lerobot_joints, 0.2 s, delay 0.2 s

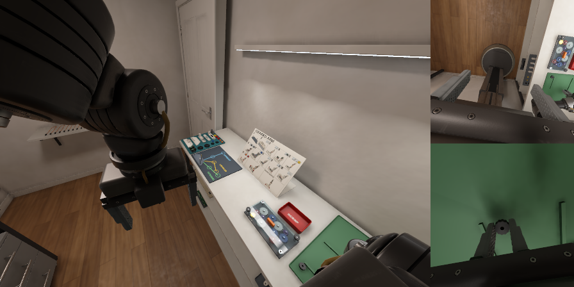R joints -11 7 66 101 45 -108 66, 89 -616 41, 0 0 -100, -9 100 0, 25. L joints 141 4 -93 119 -60 43 -144, 317 -1 537, 0 0 -100, 0 -100 0, 110. Torso joints 935. Base. Head -23 34. Camera 132 -35 799, 76 -32 -57, -39 -92 0
{"right_j1.pos": -10.7, "right_j2.pos": 7.2, "right_j3.pos": 66.4, "right_j4.pos": 101.0, "right_j5.pos": 45.1, "right_j6.pos": -108.3, "right_j7.pos": 65.5, "right_grip.pos": 22, "left_j1.pos": 141.3, "left_j2.pos": 3.6, "left_j3.pos": -93.3, "left_j4.pos": 119.1, "left_j5.pos": -59.6, "left_j6.pos": 43.4, "left_j7.pos": -143.6, "left_grip.pos": 100, "t1.pos": 934.7, "forward.pos": 0.0, "left.pos": 0.0, "turn_left.pos": 0.0, "pan.pos": -22.8, "tilt.pos": 34.4}

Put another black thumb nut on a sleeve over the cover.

{"right_j1.pos": -15.3, "right_j2.pos": 6.6, "right_j3.pos": 59.0, "right_j4.pos": 111.1, "right_j5.pos": 42.8, "right_j6.pos": -114.6, "right_j7.pos": 71.2, "right_grip.pos": 0, "left_j1.pos": 141.3, "left_j2.pos": 3.7, "left_j3.pos": -93.3, "left_j4.pos": 119.1, "left_j5.pos": -59.6, "left_j6.pos": 43.4, "left_j7.pos": -143.7, "left_grip.pos": 100, "t1.pos": 934.7, "forward.pos": 0.0, "left.pos": 0.0, "turn_left.pos": 0.0, "pan.pos": -22.9, "tilt.pos": 34.4}
